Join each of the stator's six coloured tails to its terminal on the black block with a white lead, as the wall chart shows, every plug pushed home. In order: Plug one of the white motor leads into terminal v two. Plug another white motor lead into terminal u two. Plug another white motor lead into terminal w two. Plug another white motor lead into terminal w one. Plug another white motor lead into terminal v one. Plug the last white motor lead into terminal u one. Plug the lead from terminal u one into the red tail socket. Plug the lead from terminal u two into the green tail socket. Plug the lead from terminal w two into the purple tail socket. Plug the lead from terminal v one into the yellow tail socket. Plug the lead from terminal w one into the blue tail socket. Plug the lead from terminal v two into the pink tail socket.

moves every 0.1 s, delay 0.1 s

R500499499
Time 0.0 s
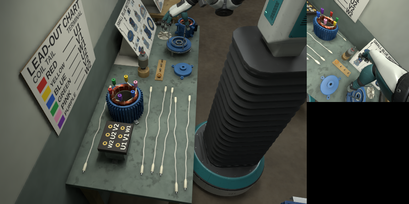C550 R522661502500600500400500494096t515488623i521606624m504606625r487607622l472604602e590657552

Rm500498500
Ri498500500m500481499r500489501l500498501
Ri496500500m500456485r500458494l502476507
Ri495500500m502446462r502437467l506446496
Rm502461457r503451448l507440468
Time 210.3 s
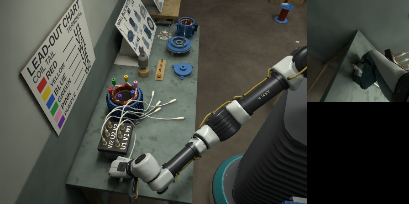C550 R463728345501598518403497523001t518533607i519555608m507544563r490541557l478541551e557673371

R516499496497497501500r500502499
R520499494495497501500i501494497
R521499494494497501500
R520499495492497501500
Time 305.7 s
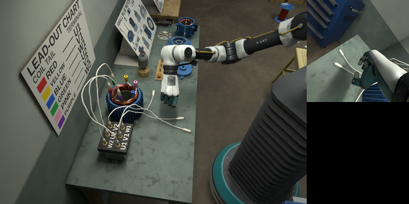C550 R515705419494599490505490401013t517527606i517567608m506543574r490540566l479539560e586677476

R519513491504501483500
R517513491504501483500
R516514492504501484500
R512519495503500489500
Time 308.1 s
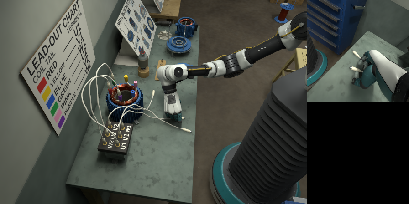C550 R526725416526597497501497400013t517527606i517567608m506543574r490540566l479539560e587684460

R501506499
R501504499
R501503499
R502502500
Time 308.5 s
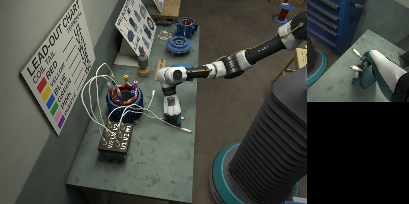C550 R526728415526597497500497400013t517527606i517567608m506543574r490540566l479539560e587684459

R502501500
hold
Rt500505500i500495500
hold
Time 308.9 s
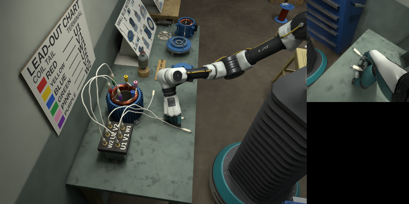C550 R526729415526597497501497400013t517527606i517567608m506543574r490540566l479539560e587684459

Ri501495500
Ri501495500
Rt500502501i501495500
Ri500495500
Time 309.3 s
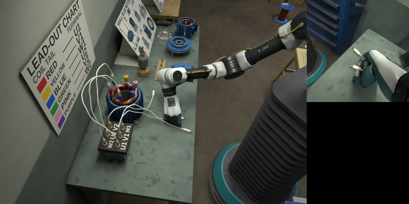C550 R526729415526597497500497400005t518532606i518560608m506543574r490540566l479539560e587684459

Rt500503500i500495500
Rt500501500i500499500
Rt500501499i500498498m500500499r500500499l500500499
Rt500503498i501496497m500500497r500500497l501500497
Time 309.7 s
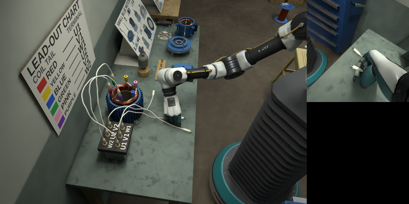C550 R526729415526597497500497400002t518533607i518557609m506543574r490540566l479539560e587684459

hold
Rm500500497r500500497l501500497
Rt500501499i500497499m500500497r500500497
Rt500501500m500500497l500501498
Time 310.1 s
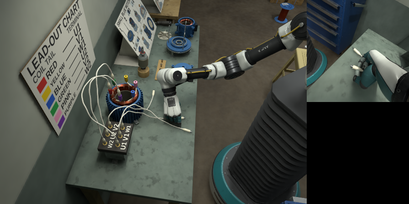C550 R526729415526597497500497400001t518534606i519556608m506544570r490540562l479539556e587684459

Rr500501498
hold
hold
R501496500
R501494499
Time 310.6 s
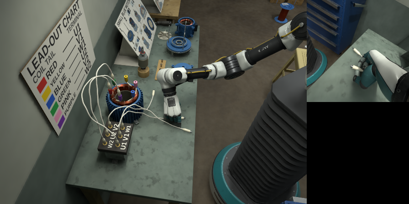C550 R526729415526597497500497400001t518534606i518556608m506544568r490541560l479540555e587684459

R501491499
R501489499
R501488500
R501487500
